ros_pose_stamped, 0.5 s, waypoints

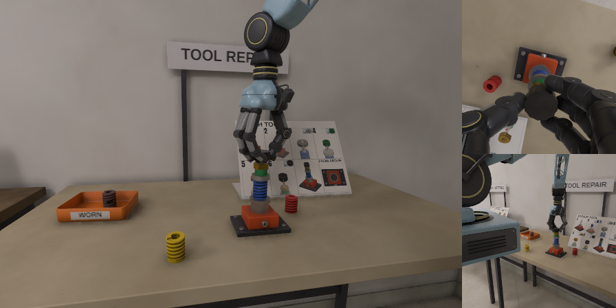R 694 359 1020, 0 0 -100, -47 88 0, 37, tips 0 -28 176, 30 15 176, 0 32 178, -30 14 176. Camera 89 371 1124, 98 11 -18, 11 -99 1
pose: {position: {x: 0.6940, y: 0.3592, z: 1.0198}, orientation: {x: 0.245, y: -0.970, z: -0.002, w: 0.000}}
gripper: {position: 0.0372}
thumb: {thumb_x: 0.0000, thumb_y: -0.0284, thumb_z: 0.1761}
index: {index_x: 0.0303, index_y: 0.0151, index_z: 0.1757}
middle: {middle_x: 0.0000, middle_y: 0.0321, middle_z: 0.1784}
ring: {ring_x: -0.0303, ring_y: 0.0137, ring_z: 0.1755}

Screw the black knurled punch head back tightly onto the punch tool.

pose: {position: {x: 0.6910, y: 0.3626, z: 1.0215}, orientation: {x: -0.248, y: -0.969, z: 0.001, w: 0.003}}
gripper: {position: 0.0226}
thumb: {thumb_x: 0.0000, thumb_y: -0.0136, thumb_z: 0.1710}
index: {index_x: 0.0303, index_y: 0.0142, index_z: 0.1753}
middle: {middle_x: 0.0000, middle_y: 0.0200, middle_z: 0.1752}
ring: {ring_x: -0.0303, ring_y: 0.0132, ring_z: 0.1753}
